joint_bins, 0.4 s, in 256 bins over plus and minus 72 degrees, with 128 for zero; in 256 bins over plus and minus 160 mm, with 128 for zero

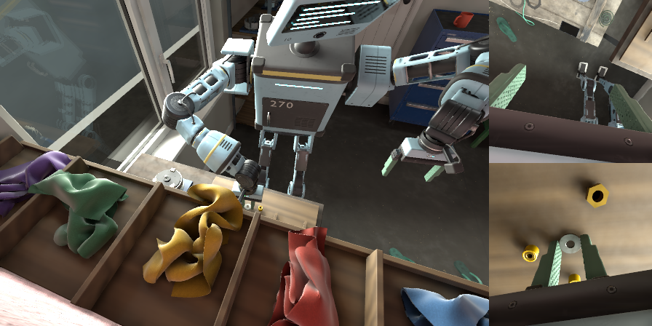R joints 113 28 -119 101 -93 63 75, 457 -133 844, 0 0 -100, -2 -100 0, 27. L joints -10 127 36 110 120 -80 38, 433 340 1121, 0 0 -100, 0 -100 0, 110. Torso joints 457. Base. Camera 940 -54 1685, -63 -12 -76, -18 98 -1

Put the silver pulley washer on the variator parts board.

128 128 128 128 128 128 128 52 128 128 128 128 128 128 128 255 128 128 128 128
